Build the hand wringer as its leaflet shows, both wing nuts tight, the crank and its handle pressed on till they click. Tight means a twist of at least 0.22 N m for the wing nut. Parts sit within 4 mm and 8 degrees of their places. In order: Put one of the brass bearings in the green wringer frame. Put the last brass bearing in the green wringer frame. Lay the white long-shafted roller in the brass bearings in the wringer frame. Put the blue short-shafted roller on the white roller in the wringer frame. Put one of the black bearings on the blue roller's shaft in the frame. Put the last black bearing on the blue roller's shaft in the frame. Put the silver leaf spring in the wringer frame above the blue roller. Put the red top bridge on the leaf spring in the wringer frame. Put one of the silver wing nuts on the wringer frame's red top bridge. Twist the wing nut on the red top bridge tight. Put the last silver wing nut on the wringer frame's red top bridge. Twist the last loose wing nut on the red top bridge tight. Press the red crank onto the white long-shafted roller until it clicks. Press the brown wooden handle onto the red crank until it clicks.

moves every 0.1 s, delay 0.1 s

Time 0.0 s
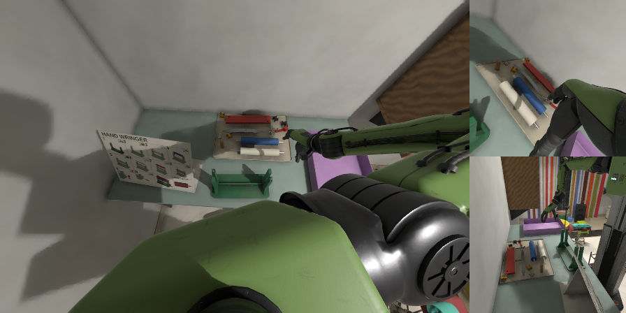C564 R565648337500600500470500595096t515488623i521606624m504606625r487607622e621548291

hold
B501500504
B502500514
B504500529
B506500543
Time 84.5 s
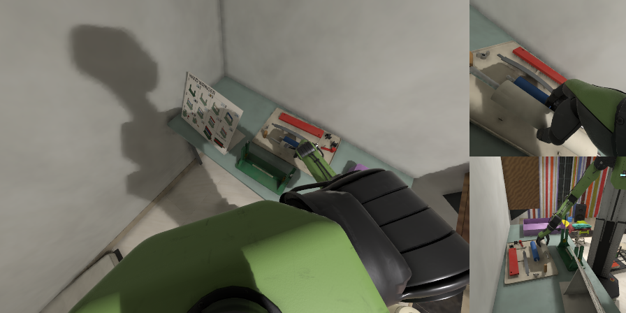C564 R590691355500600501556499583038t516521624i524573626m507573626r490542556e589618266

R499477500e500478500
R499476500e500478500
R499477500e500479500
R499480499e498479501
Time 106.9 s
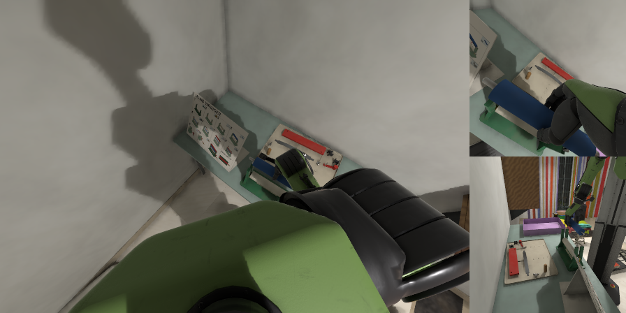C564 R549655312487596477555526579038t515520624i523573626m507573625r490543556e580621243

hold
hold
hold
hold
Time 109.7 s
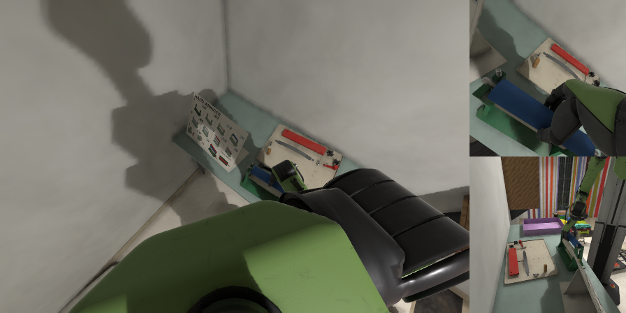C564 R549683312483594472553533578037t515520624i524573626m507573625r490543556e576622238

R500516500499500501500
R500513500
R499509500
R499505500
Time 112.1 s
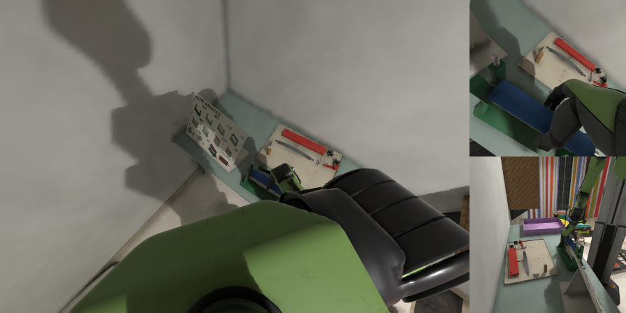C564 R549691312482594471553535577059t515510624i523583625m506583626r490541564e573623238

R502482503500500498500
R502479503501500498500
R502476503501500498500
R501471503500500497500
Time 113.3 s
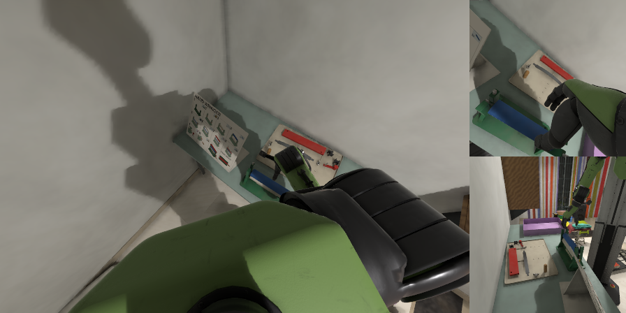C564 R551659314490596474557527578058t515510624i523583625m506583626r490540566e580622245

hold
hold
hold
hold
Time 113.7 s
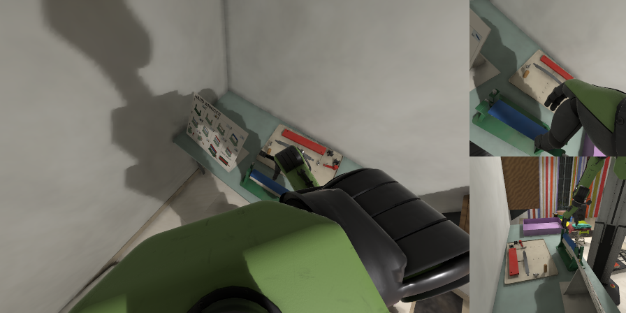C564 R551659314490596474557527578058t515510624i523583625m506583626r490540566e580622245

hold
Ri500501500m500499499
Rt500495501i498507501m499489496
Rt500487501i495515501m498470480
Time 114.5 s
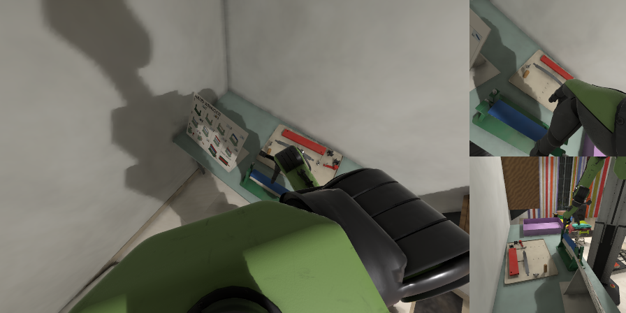C564 R551659314490596474557527578069t515490624i516603625m505544583r490540566e580622245

Rm501499494
hold
Rm500501497 B500500496
B500500485
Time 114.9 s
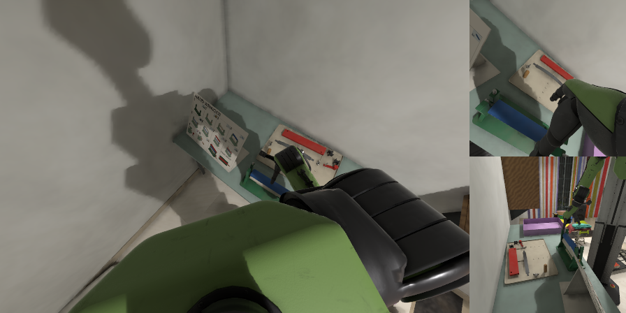C564 R551659314490596474557527578072t515488623i515605624m507543575r490540566e580622245

B500500469
R501500500 B500500454
R502500499500501500500 B500500442
B500500435
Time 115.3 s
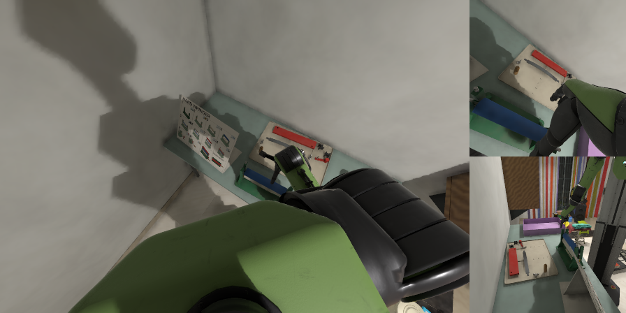C564 R551659314490596474557527578072t515488623i515605624m506544574r490540566e580622247

B500500432
B500500433
B500500438
B501500447
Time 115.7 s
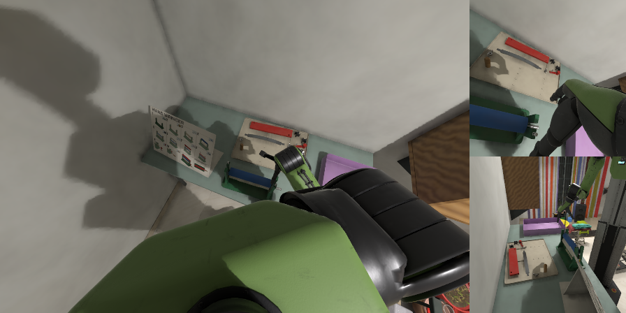C564 R551659314490596474557527577072t515488623i515605624m506544574r490540566e579622247

B501500460
B500500475
R499500501 B501500491
R499500501500499500500 B510500500
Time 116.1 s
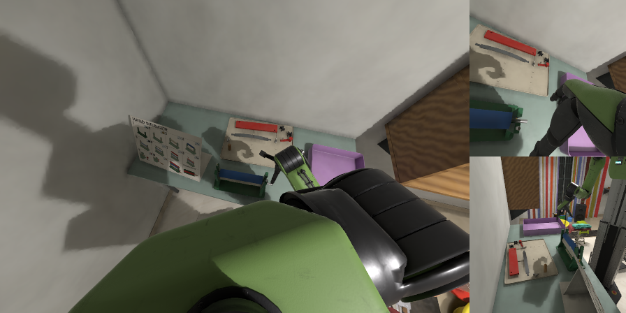C564 R551659314490596474557527577072t515488623i515605624m506544574r490540566e580622245

R499500501 B525500501
B539500498
B549500497
B553500498
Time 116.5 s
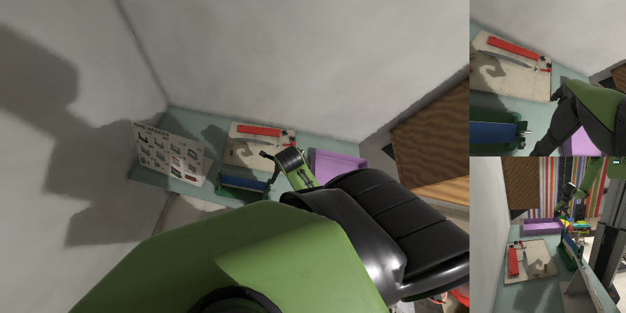C564 R551659314490596474557527578072t515488623i515605624m506544574r490540566e580622243

B551500498
B543500498
B530500498
B514500499
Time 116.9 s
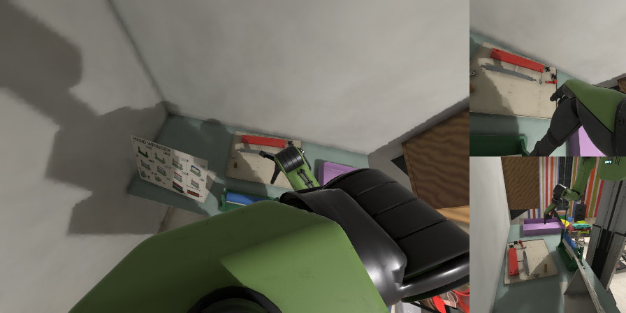C564 R551659313490596473557527578072t515488623i515605624m506544574r490540566e581622242

B503500509
B499500527
R500499498 B499500544
B499500552
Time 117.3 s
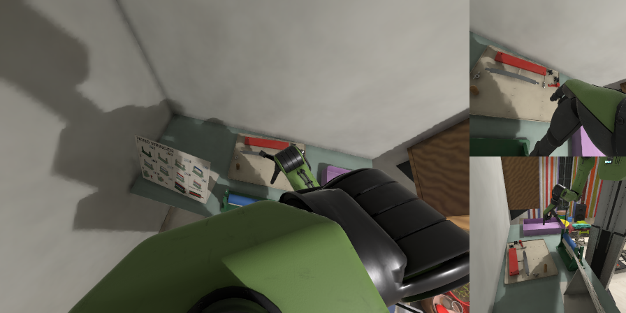C564 R551659314490596474557527578072t515488623i515605624m506544574r490540566e579622245

B500500549
B500500534
B500500514
hold
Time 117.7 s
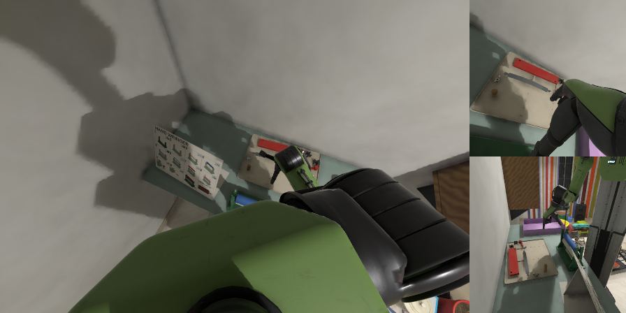C564 R551659314490596474557527578072t515488623i515605624m506544574r490540566e580622244

hold
hold
hold
hold
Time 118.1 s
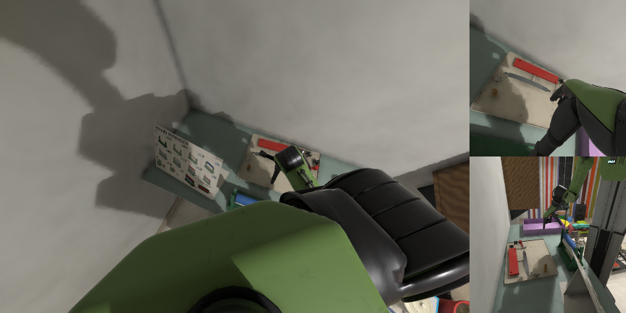C564 R551659314490596474557527578072t515488623i515605624m506544574r490540566e580622245

hold
hold
R500502500
R500508500e500508500
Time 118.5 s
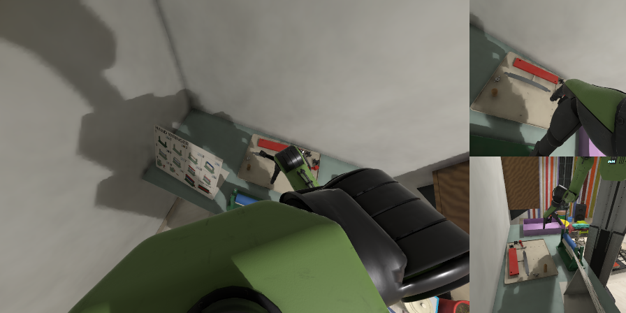C564 R551659314490596474557527578072t515488623i515605624m506544574r490540566e580622245

R500515500e500516500
R500520500e500520500
R500525500e499520499
R499525500e499521498
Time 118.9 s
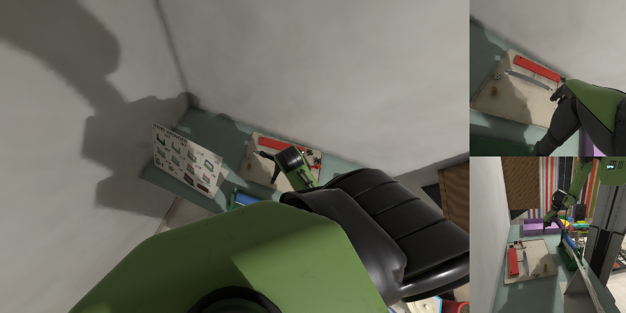C564 R551660314490596474557527578072t515488623i515605624m506544574r490540566e580621245

R499523500e499521499
R499520500e500521500
R500520500e500521500
R500520500e500521500
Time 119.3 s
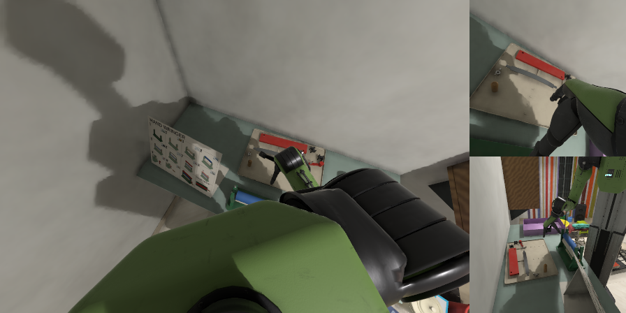C564 R551660314490596474556527578072t515488623i515605624m506544574r490540566e580621244

R500521500e500521500
R499522500e500521500
R499520500e500521501
R499514500e500520502
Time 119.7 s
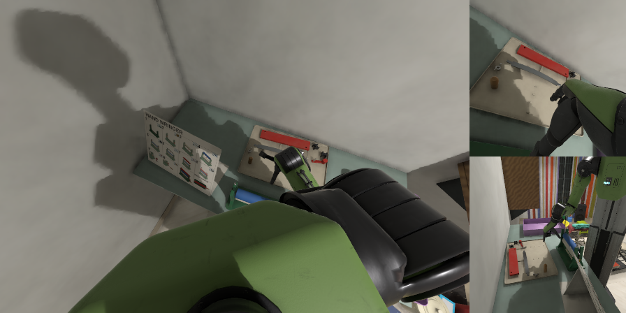C564 R551660314490596474556527578072t515488623i515605624m506544574r490540566e580621245

Re500511502
R500501500
hold
hold
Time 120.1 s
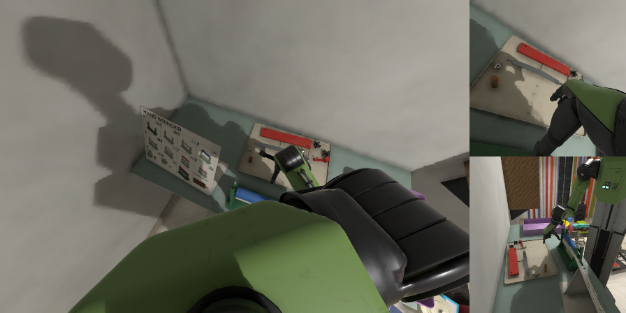C564 R551659314490596474557527578072t515488623i515605624m506544574r490540566e580622245

hold
R515503507501504496500t500511502i500494502
R531506514502508493500t500514501i500489501
R539507519503511491500t500507501i500488501
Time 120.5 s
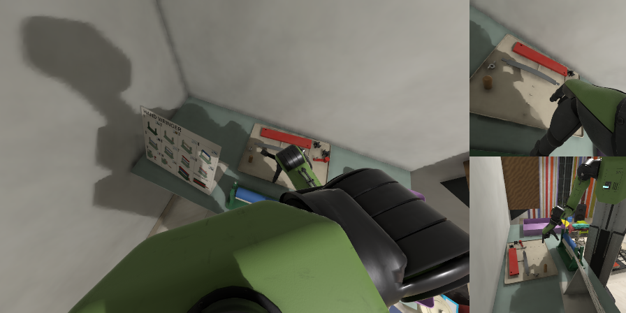C564 R556660316493597475561524576064t515494624i515602625m506544574r490540566e582621246

R543507521504512491500t500503500i500496500
R544507521504513491500
R544507521504515491500t500510501i500493501m500500499r500500499
R544507521504516492500t500502500i500497500m500499500r500500501
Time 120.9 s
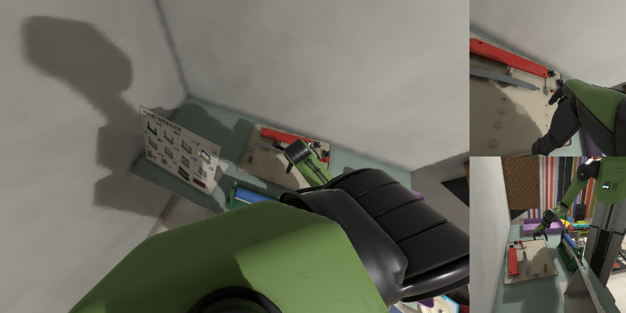C564 R574663325501598481577511563054t515500625i515594626m506544574r490540566e592616254

R544507521505516492500t500508500i500491500m500500499r500500499
R545507521506517493500t501521499i501479499m500500497r500500497
R545506521506519493500t500502500i500497500m500501500r499500500
R545506521506521494500t500490499i500510499m500500502r500500502
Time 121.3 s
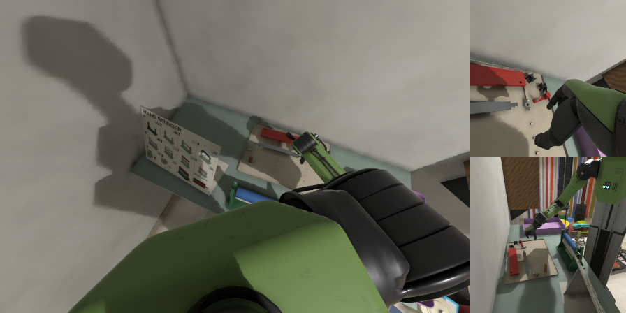C564 R593667335508599487591498541029t515516625i516576626m506544572r490540564e597612262

R544506520506522495500
R543506519506523495500
R542506519506523496500t500498500
R538505517506524497500
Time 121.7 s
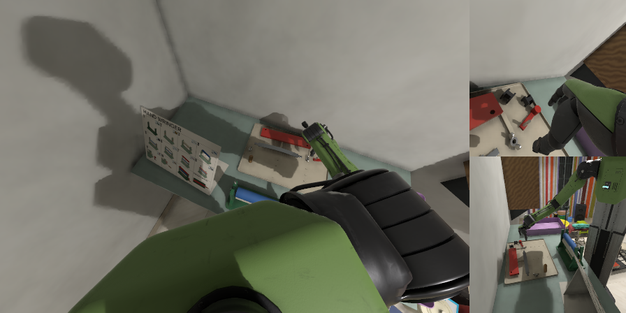C564 R613670345511599492599489507050t515502624i515591625m506544575r490540566e596610273

R534504515505524498500
R529504514504524499500
R524503511503523501500
R513502505501514501500
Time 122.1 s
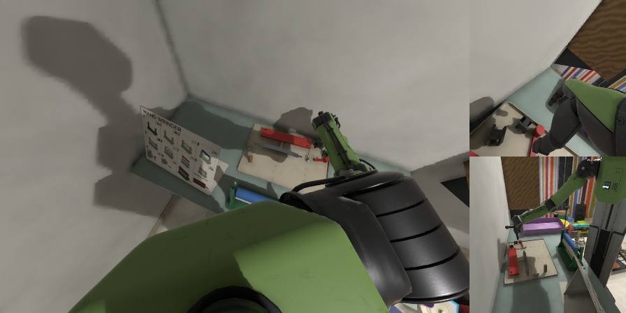C564 R627673352510599495595489470050t515502625i515591625m506544575r490540566e591608288

hold
hold
hold
R500499500
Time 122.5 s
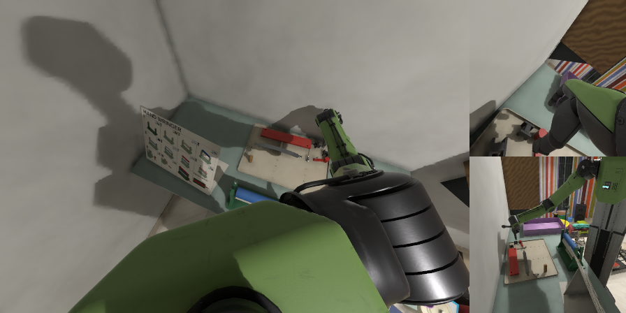C564 R629673353509599494592489463050t515502625i515591625m506544575r490540566e589607295

hold
hold
R499499501
hold
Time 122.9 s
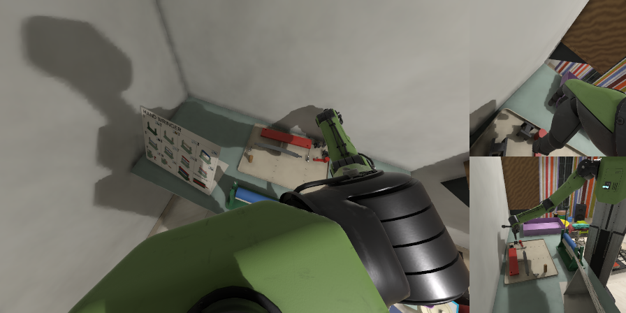C564 R629673353509599494592489463050t515502625i515591625m506544575r490540566e589607294

hold
hold
R500510501501500501500t500508500i500490500
R501519503502500503500t500511500i500487500
